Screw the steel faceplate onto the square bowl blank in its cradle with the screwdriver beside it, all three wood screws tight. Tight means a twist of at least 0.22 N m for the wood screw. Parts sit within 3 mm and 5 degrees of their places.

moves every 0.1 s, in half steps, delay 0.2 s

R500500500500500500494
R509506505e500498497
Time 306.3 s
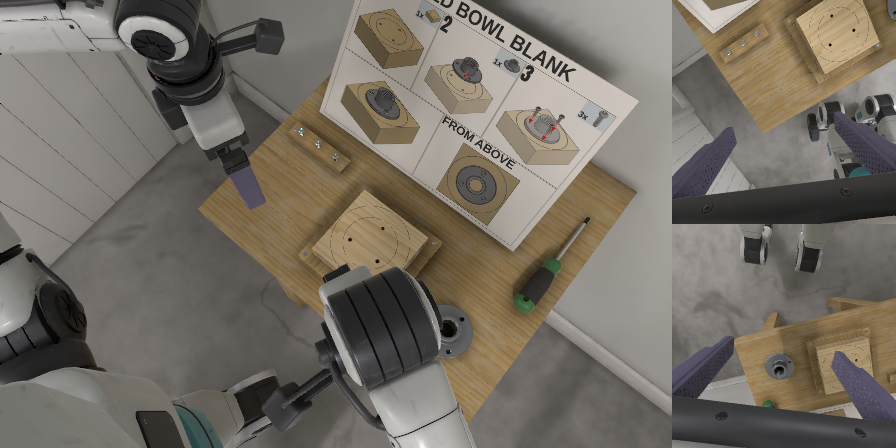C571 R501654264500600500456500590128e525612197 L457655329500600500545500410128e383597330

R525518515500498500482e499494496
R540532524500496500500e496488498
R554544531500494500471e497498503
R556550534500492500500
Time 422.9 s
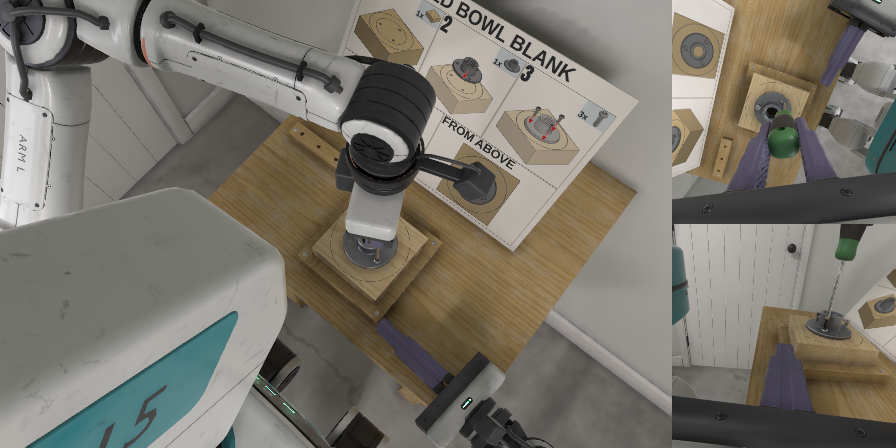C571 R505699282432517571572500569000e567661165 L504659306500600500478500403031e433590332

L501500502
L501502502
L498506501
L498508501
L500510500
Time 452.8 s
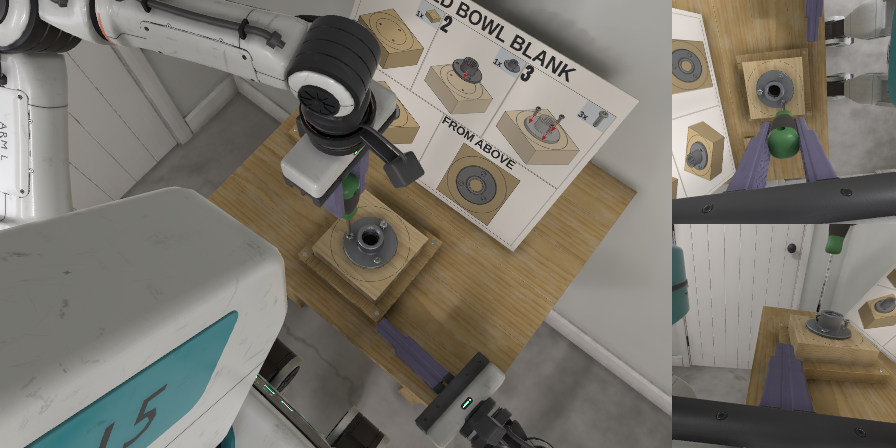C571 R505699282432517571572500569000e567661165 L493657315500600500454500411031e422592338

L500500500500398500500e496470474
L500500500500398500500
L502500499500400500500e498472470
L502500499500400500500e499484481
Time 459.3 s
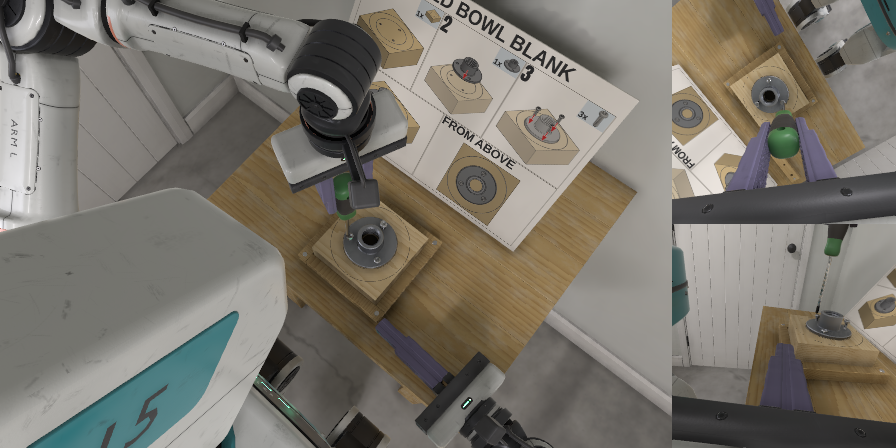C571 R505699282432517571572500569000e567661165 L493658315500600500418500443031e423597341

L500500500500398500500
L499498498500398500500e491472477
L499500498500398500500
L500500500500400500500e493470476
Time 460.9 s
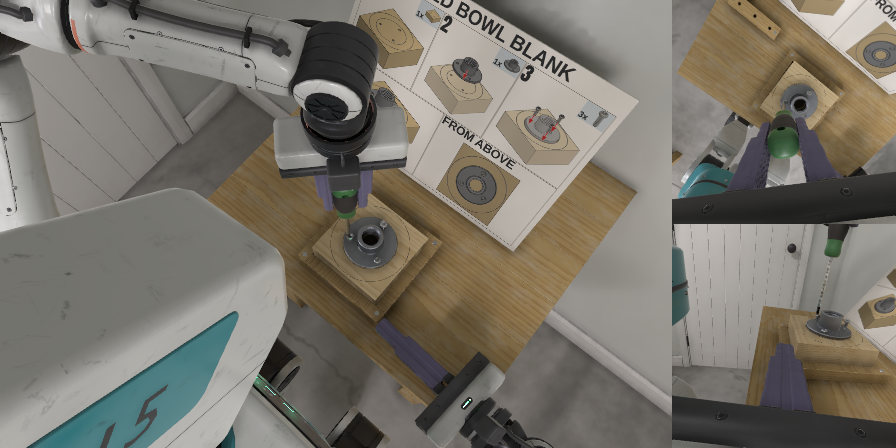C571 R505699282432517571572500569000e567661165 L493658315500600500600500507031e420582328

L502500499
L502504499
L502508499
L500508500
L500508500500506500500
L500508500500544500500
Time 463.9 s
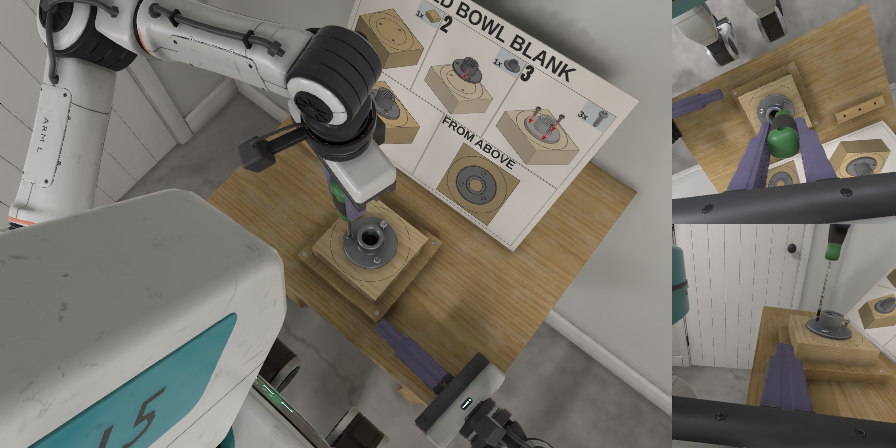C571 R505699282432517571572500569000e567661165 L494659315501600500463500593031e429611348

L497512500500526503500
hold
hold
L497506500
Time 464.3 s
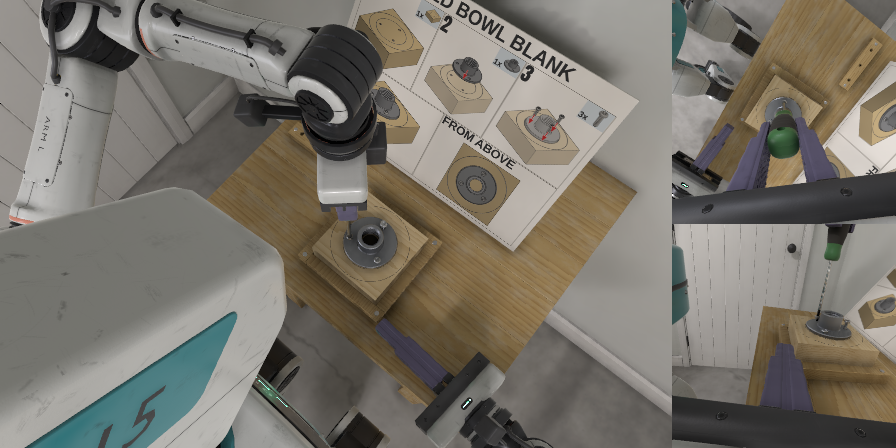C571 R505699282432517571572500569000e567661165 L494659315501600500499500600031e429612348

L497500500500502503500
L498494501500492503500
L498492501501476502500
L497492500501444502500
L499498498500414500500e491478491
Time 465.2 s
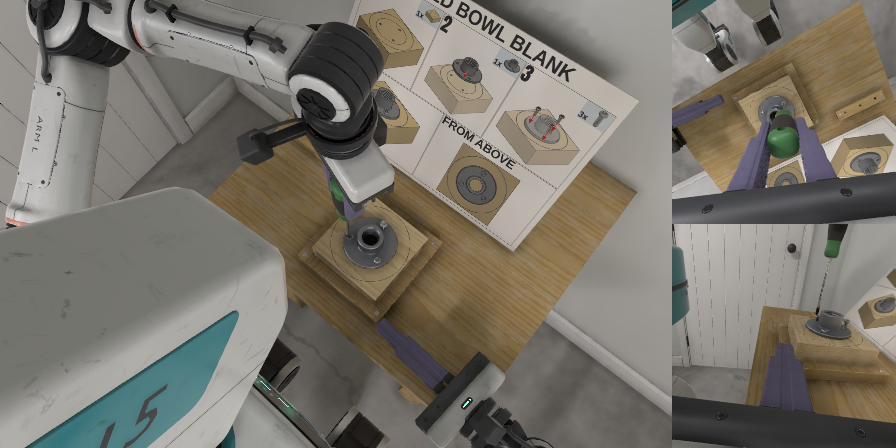C571 R505699282432517571572500569000e567661165 L494658315500600500435500576031e427606346

L500500500500398500500
L500500500500400500500e490474485
L500500500500400500500
L499498498500398500500e490472483
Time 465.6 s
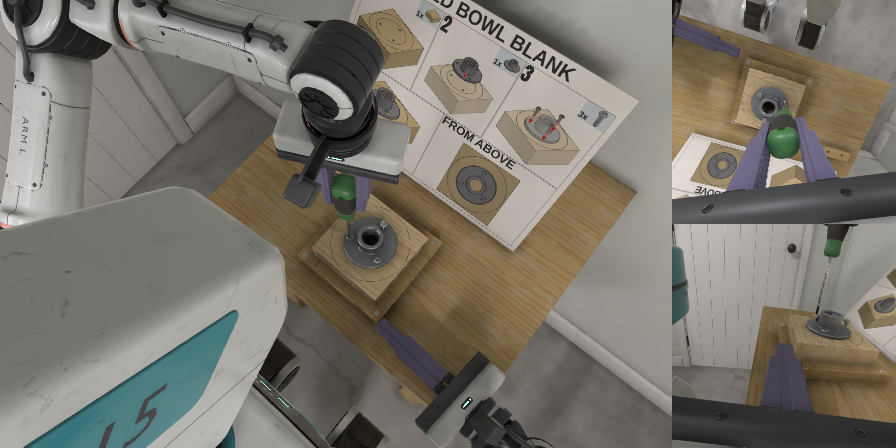C571 R505699282432517571572500569000e567661165 L494658315500600500400500507031e425600343

L499498498500398500500
L500498500500398500500e492472481
L500500500500398500500
L500500500500398500500e492472479
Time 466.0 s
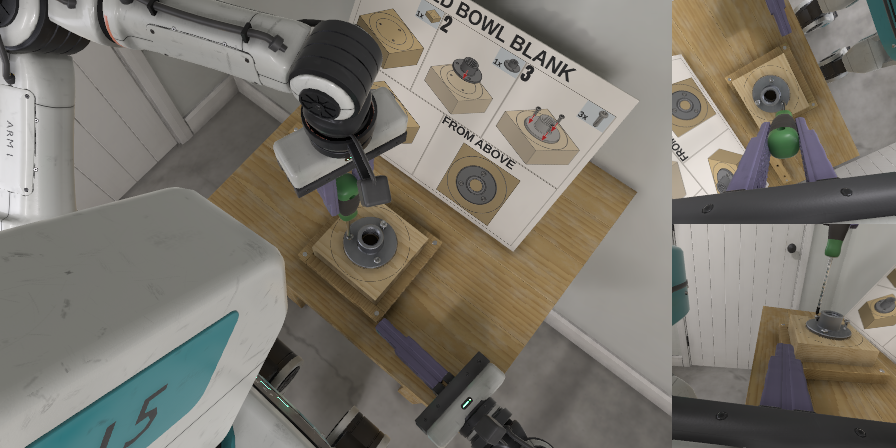C571 R505699282432517571572500569000e567661165 L494658315500600500424500435031e422594339

L500500500500400500500
L499498498500400500500e493470473
L499498498500398500500
L499500498500398500500e495470469
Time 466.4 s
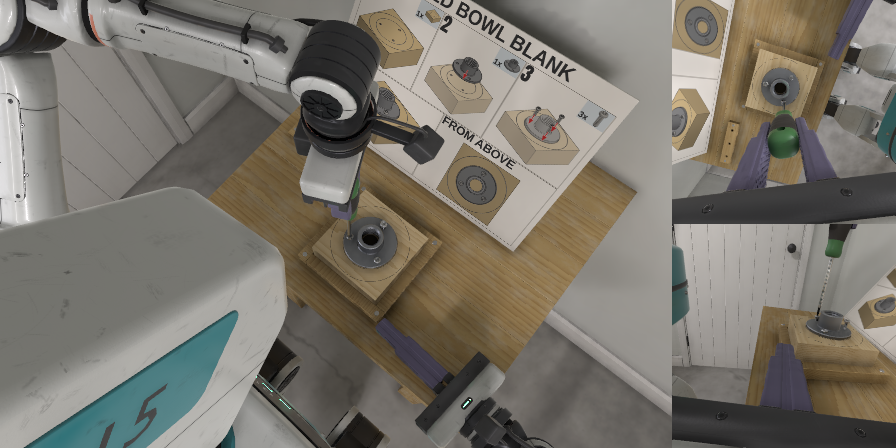C571 R505699282432517571572500569000e567661165 L494658315500600500492500400031e421588334

L500500500500398500500
L500500500500398500500e500486486
L502500499500400500500e501500502
L502502499500400500500e503506505
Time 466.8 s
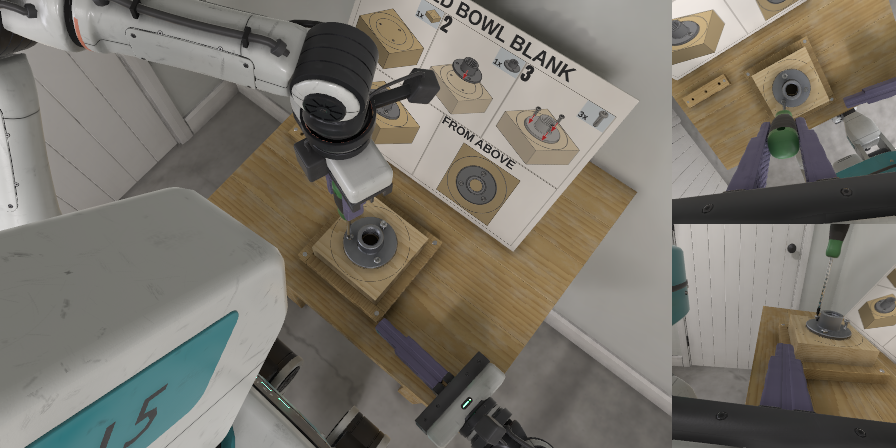C571 R505699282432517571572500569000e567661165 L493658315500600500565500424031e420583329

L502502499500398500500e502500499
L500502500500404500500e501500502
L500500500500442500500
L500500500500480500500
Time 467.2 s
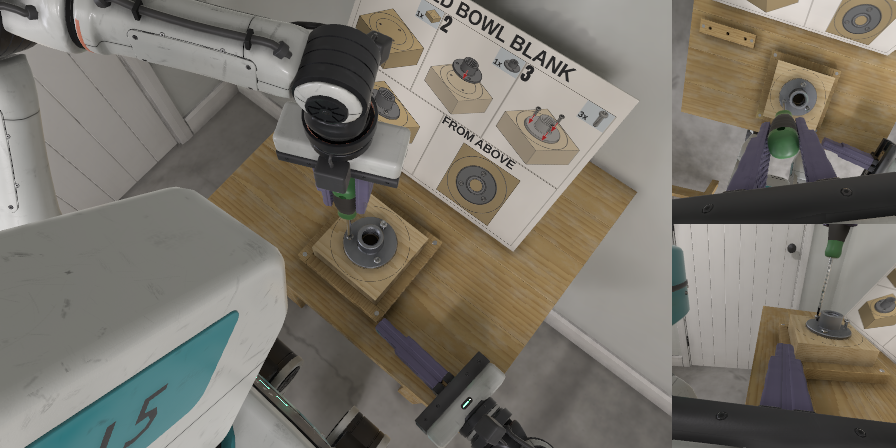C571 R505699282432517571572500569000e567661165 L494658315500600500600500491031e421583329

hold
L500500500
hold
hold
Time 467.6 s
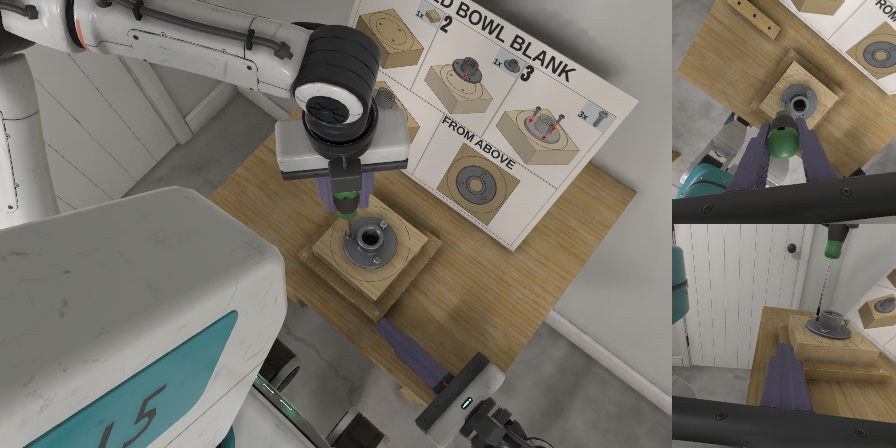C571 R505699282432517571572500569000e567661165 L494659315500600500600500508031e421583329

L500502500
L500504500
L500506500
L499508498
L499510498500508500500
L500510500498546501500
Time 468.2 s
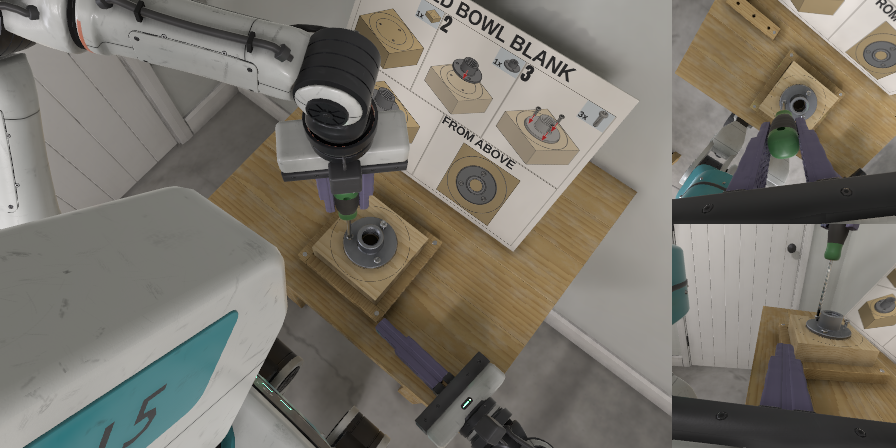C571 R505699282432517571572500569000e567661165 L494659315500600500600500508031e421583329

L498510501498584501500
L498510501498602501500e504536534
L498510501498608501500e505534531
L498510501498610501500e505534528
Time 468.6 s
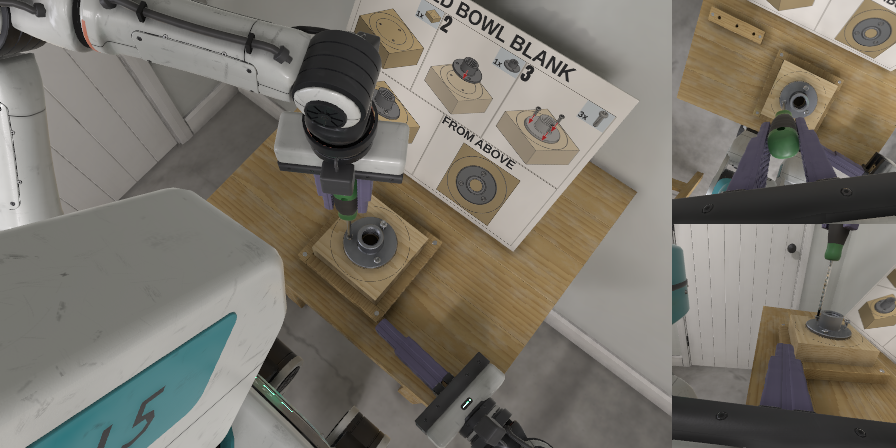C571 R505699282432517571572500569000e567661165 L494659315500600501595500467031e421588334

L498510501498610501500e505536528
L498510501498610501500e507536527
L498510501498610501500e507534524
L497512500498610501500e509532523
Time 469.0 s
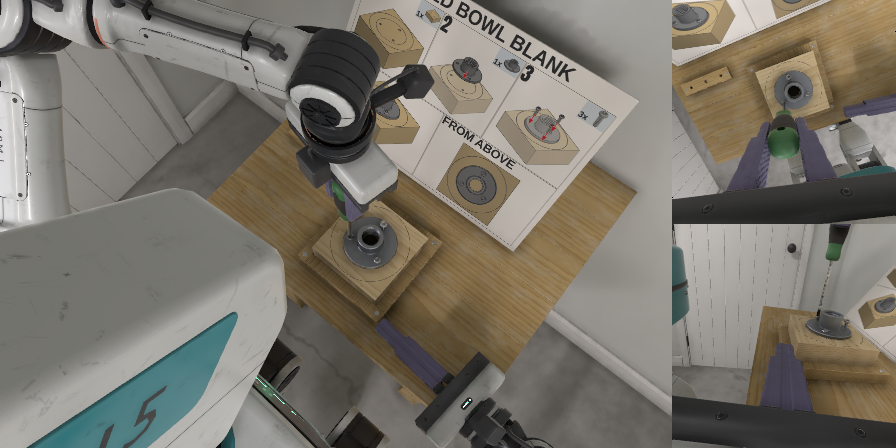C571 R505699282432517571572500569000e567661165 L493659315500600501552501414031e422593338

L499512498498610501500e510532520
L499512498498610501500e511534519
L499510498498610501500e511534519
L499510498497610502500e512532516
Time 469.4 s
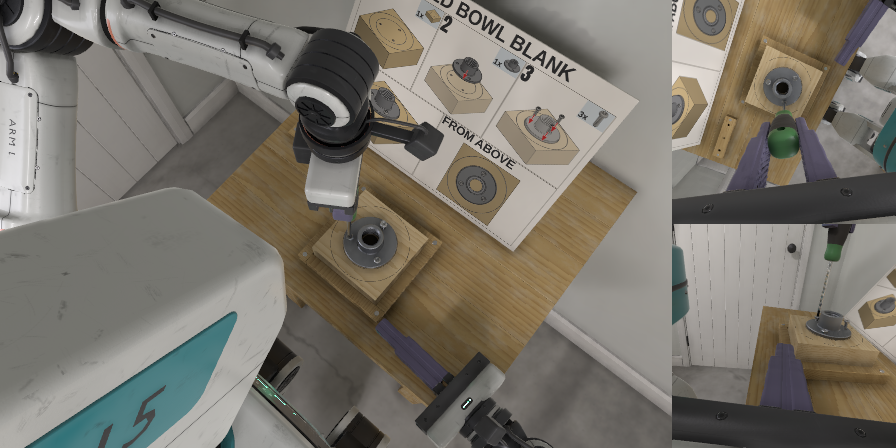C571 R505699282432517571572500569000e567661165 L493659315501600501465501406031e424600343

L500510500497610502500e512532516
L499510498498610504500e513532515
L499510498500610503500e514532512
L499510498500610503500e511532512
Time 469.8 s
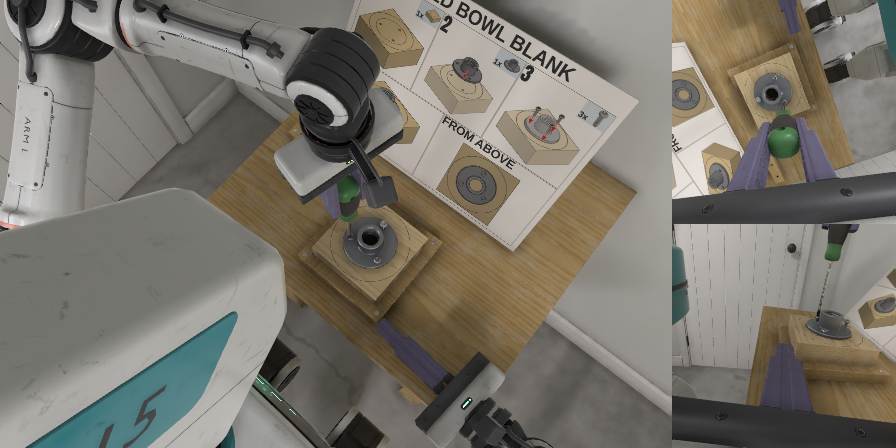C571 R505699282432517571572500569000e567661165 L494660315501600501408501460031e426606346

L499510498498610504500e513530511
L497510500498610504500e509522509
L497510500500610503500e502508503
L499510498500610503500e507510503
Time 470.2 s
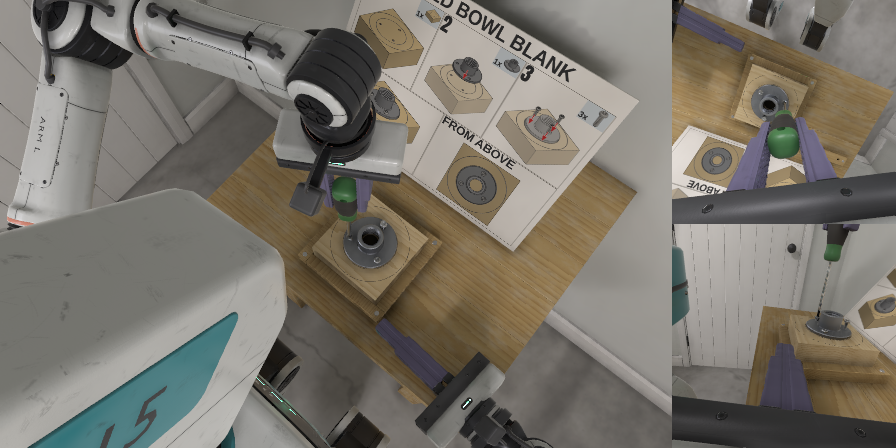C571 R505699282432517571572500569000e567661165 L494660315501600501407501538031e429611348

L500510500500610503500e503502500
L500510500500610503500e503504500
L499510498500602503500e506516505
L497510500500566503500e506516505
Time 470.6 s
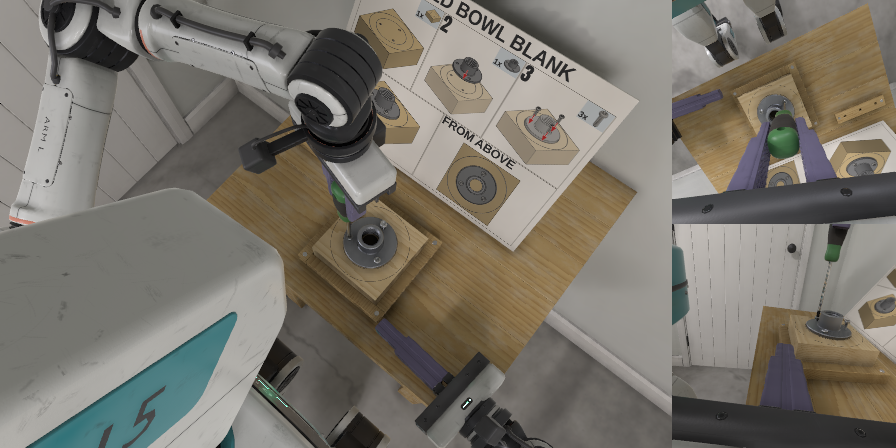C571 R505699282432517571572500569000e567661165 L494660315501600500463500593031e429611348

L498510501
hold
hold
L497504500
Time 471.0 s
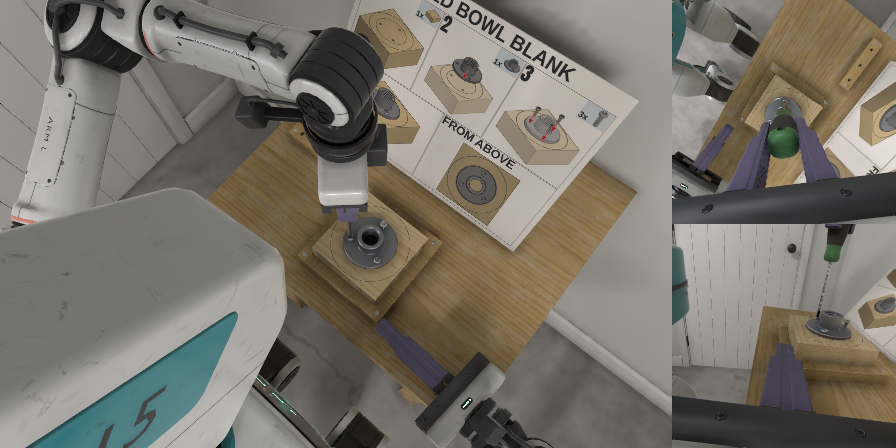C571 R505699282432517571572500569000e567661165 L494660315500600500499500600031e430613348

L497498500
L497494500500494500500
L497492500501476502500
L497492500500444503500
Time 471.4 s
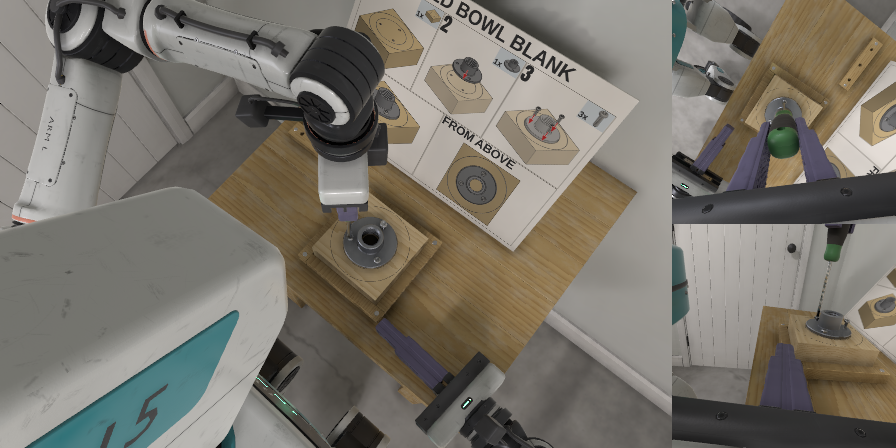C571 R505699282432517571572500569000e567661165 L494660315500600500498500600031e430613348

L500498500500414500500e490476493
L500500503500400500500
L498498501500398500500e487474489
L501498502500398500500
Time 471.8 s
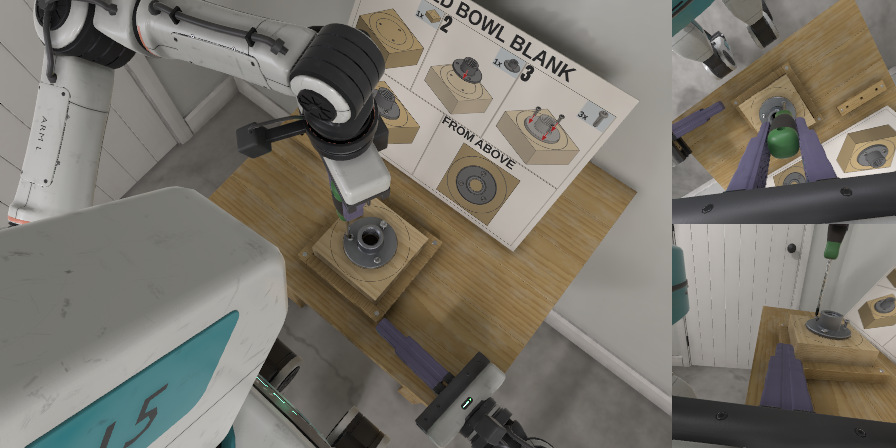C571 R505699282432517571572500569000e567661165 L494659315500600500442500582031e428608347

L500498500500398500500e489474488
L500500500500398500500
L499500498502398499500e489474488
L500500500500400500500
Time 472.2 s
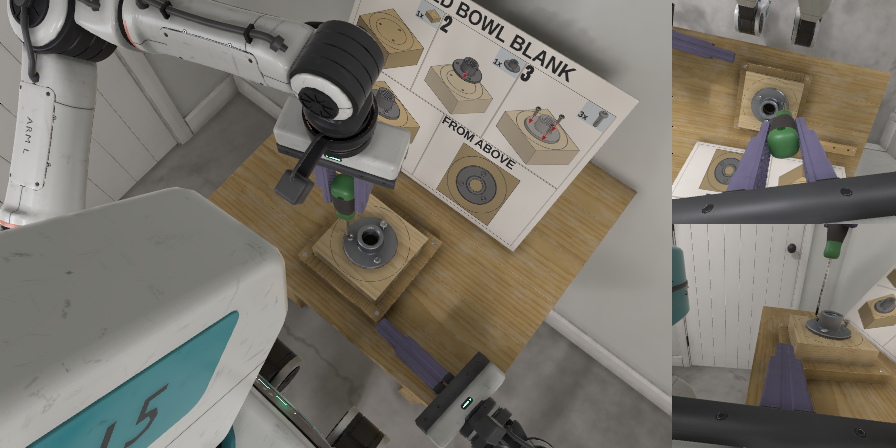C571 R505699282432517571572500569000e567661165 L494659315500600500401500517031e425603344

L500498500500400500500e491472484
L500498500500398500500
L502498499500398500500e493472480
L500500500500398500500
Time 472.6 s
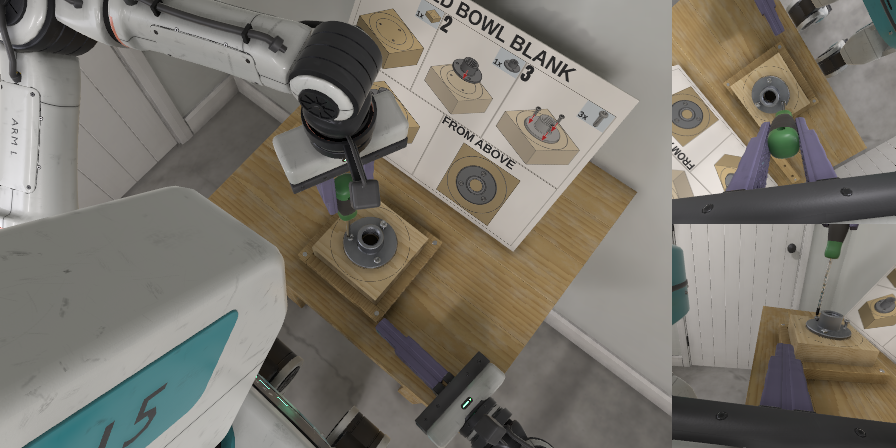C571 R505699282432517571572500569000e567661165 L494658315500600500418500443031e423597341

L499500498500398500500e492472479
L499500496500398500500
L500500497500400500500e494470475
L500500500500400500500
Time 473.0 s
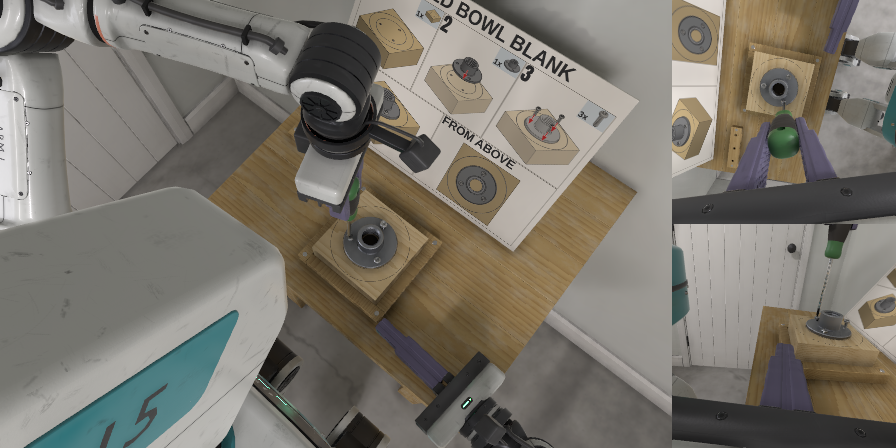C571 R505699282432517571572500569000e567661165 L494658315500600500483500402031e422591337

L500498500500398500500e495470472
L502498499500398500500
L502500499500398500500
L500502500500398500500e497490490
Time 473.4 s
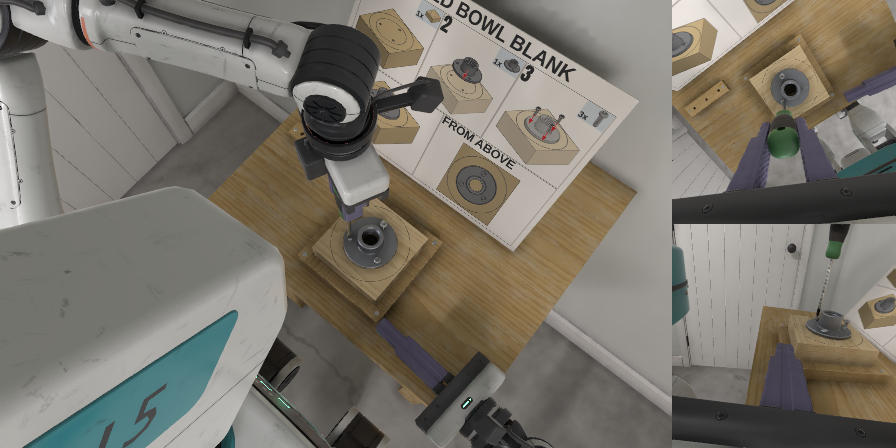C571 R505699282432517571572500569000e567661165 L494658315500600500557500418031e421584331

L498500501500398500500e497500500
L500500500500400500500e499506506
L500502500500406500500
L500502500500442500500
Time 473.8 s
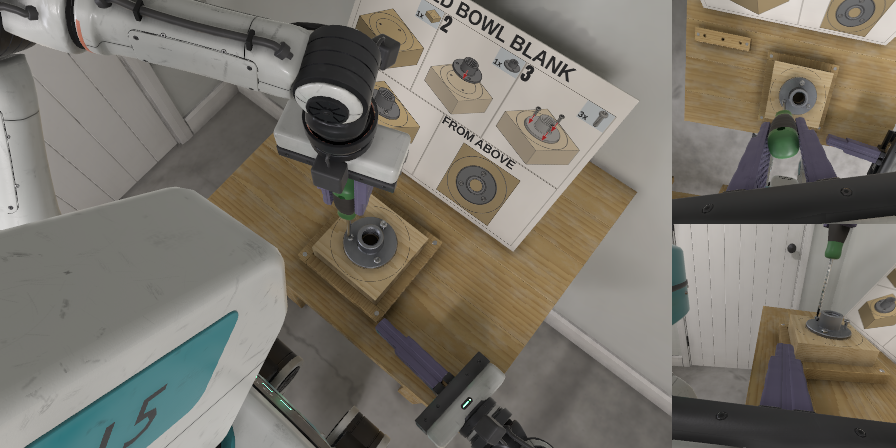C571 R505699282432517571572500569000e567661165 L494659315500600500596500472031e421583329

L502500499500480500500
L500500500
hold
hold
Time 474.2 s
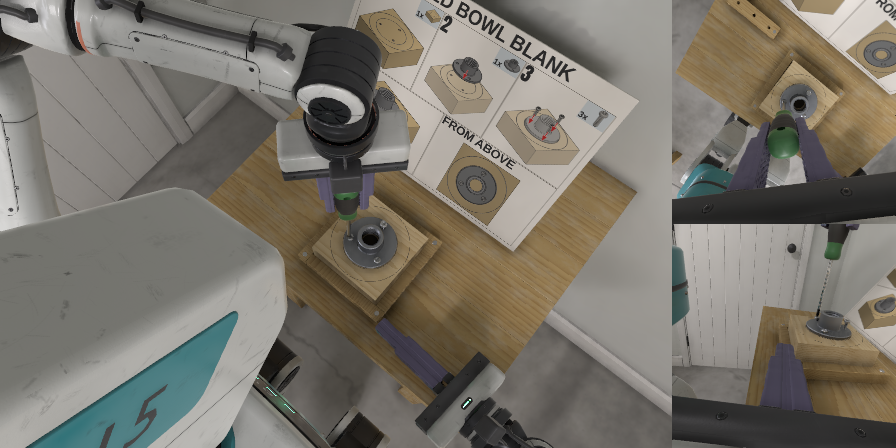C571 R505699282432517571572500569000e567661165 L494659315499600500600501508031e421582328

hold
L500502500
L500504500
L500508500
L499510498
L498510501500508500500
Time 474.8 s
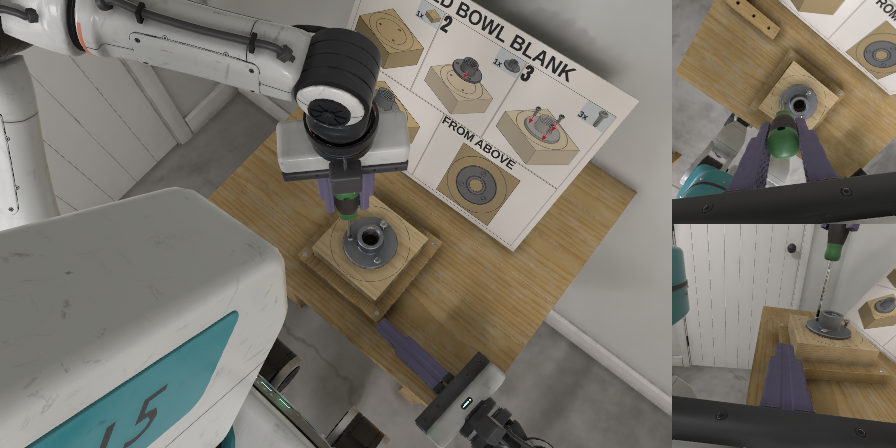C571 R505699282432517571572500569000e567661165 L494660315500600500600500508031e421583328

L498512501500544500500
L498512501498584501500
L498512501498604501500e504532534
L498512501498610501500e505532531
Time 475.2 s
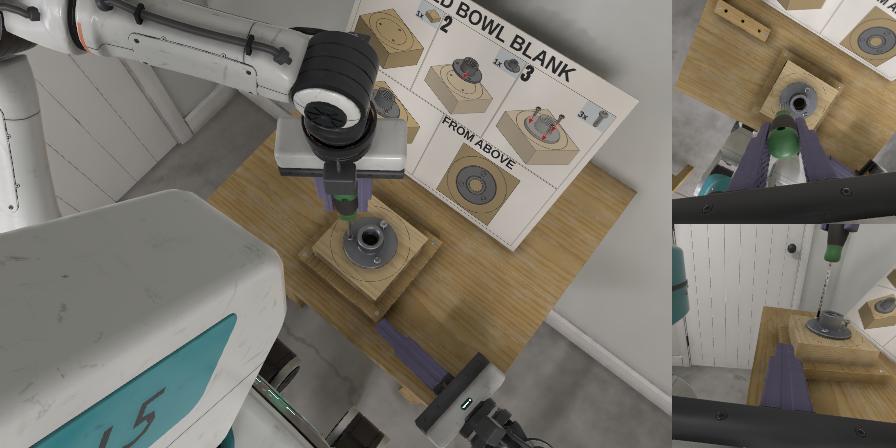C571 R505699282432517571572500569000e567661165 L494660315500600501597500477031e421586332

L500512500498610501500e507534530
L500512500498610501500e508534529
L499512498498610501500e508536529
L497512500498610501500e507536527
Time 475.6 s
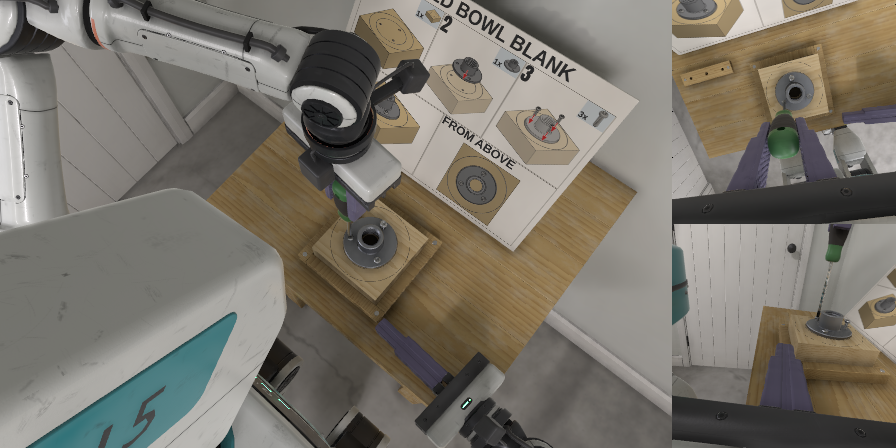C571 R505699282432517571572500569000e567661165 L494660315500600501560501420031e422590336

L499512498498610501500e507534524
L499512498498610501500e509534523
L500512500497610502500e510534520
L500512500497610502500e510534520
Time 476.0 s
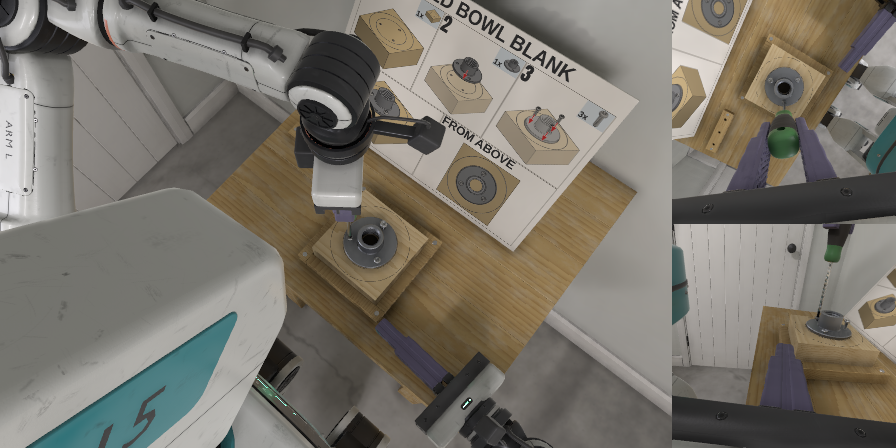C571 R505699282432517571572500569000e567661165 L494660315501600502474502403031e424598342

L500512500498610501500e511534519
L499512498498610501500e512534516
L500512500497610502500e510532515
L502512499497610502500e512532513
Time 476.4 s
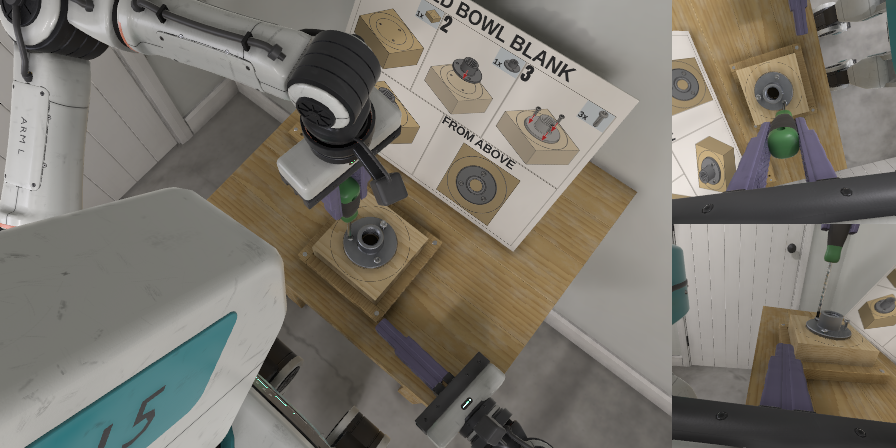C571 R505699282432517571572500569000e567661165 L494660315501600501413501451031e425604345

L500512497498610501500e514532512
L498512497498612501500e514532512
L499512498498612501500e513530511
L499512498500610503500e510524507
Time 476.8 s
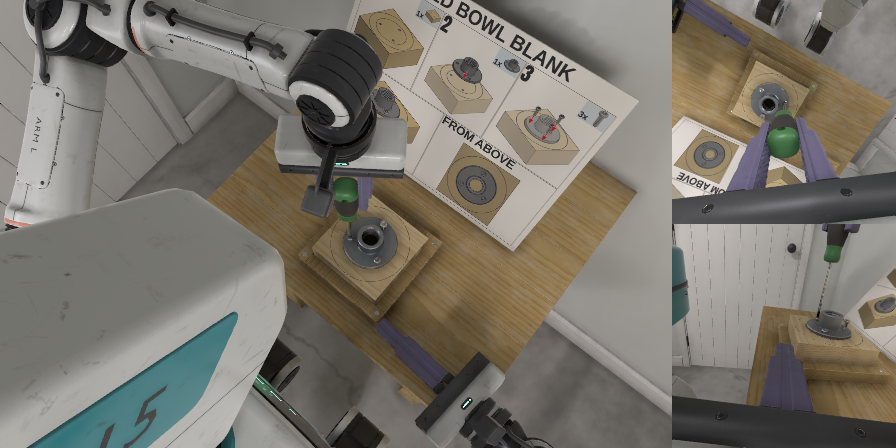C571 R505699282432517571572500569000e567661165 L494660315501600501404501529031e428609347

L499512498500610503500e505510504
L499512498500610503500e505510504
L499512498500610503500e509520506
L500512500500602503500e512526506
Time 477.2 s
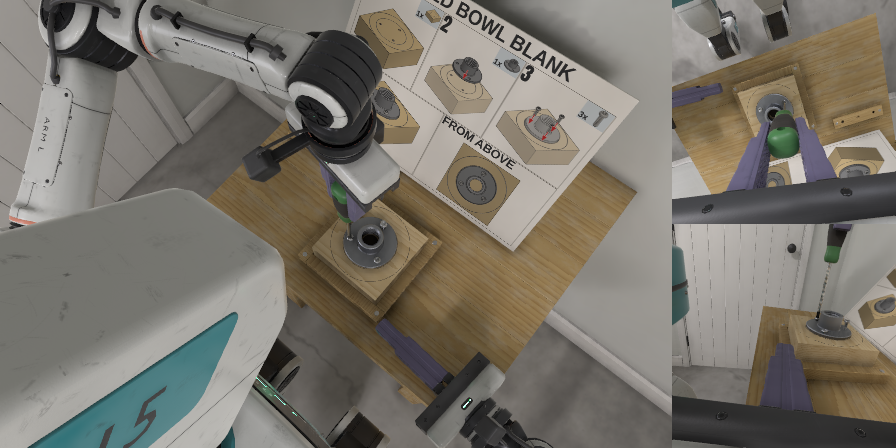C571 R505699282432517571572500569000e567661165 L494660315501600501454500589031e429612348

L498512501500562503500e506520505
L498512501498522501500e502510503
L498512501498506501500
hold
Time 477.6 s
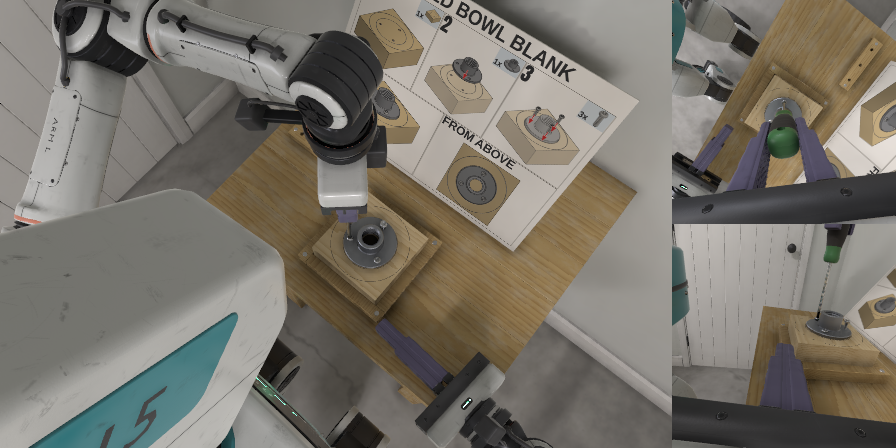C571 R505699282432517571572500569000e567661165 L494660315501600500500500600031e430614349

hold
L500504500
L500498500500498503500
L498494501500490503500
L497492500500474500500e494484495
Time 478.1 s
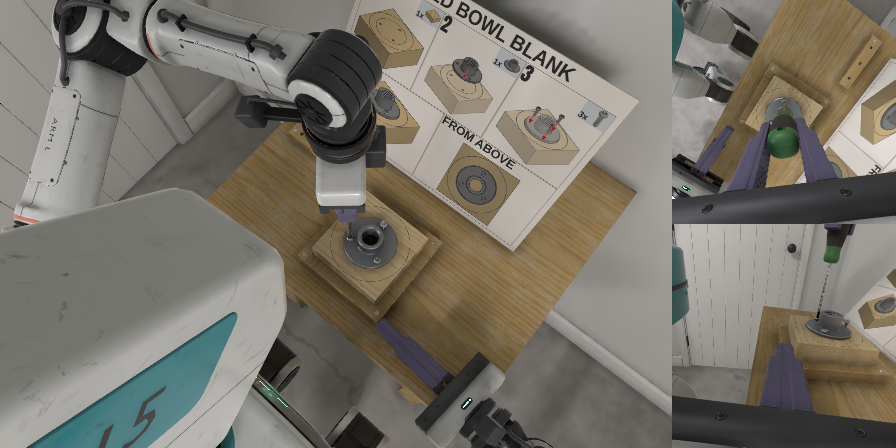C571 R505699282432517571572500569000e567661165 L494660315501600500501500600031e431615349

L496496501500442500500e480462490
L498500501500412500500
L501498502500400500500e487470489
L501500502500400500500
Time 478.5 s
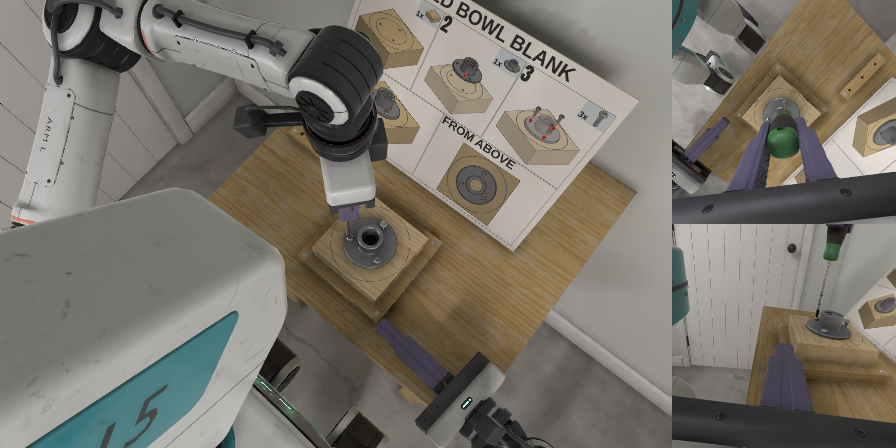C571 R505699282432517571572500569000e567661165 L494659315500600500468500595031e428609347

L500498500500400500500e489474488
L499500498500398500500
L500500500500398500500e491474487
L500500500500398500500
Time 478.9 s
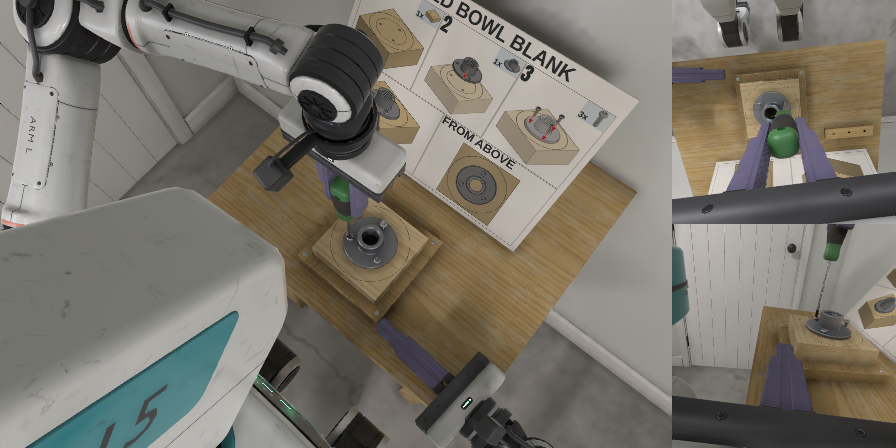C571 R505699282432517571572500569000e567661165 L494659315500600500411500545031e425603345

L499498498500398500500e491472484
L499498498500400500500
L500498500500400500500
L500500500500398500500
